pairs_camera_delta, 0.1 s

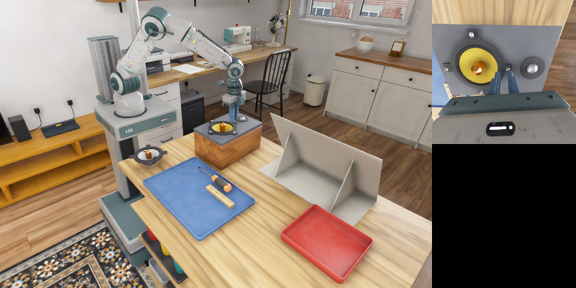R 80 -118 1216, 1 85 52, 65 -40 65, 15. Base. Camera 718, 0 -85 -53

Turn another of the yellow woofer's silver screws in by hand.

position x=+1 y=+9 z=-15 rotation rx=-0.1 ry=-20.5 rz=-12.8
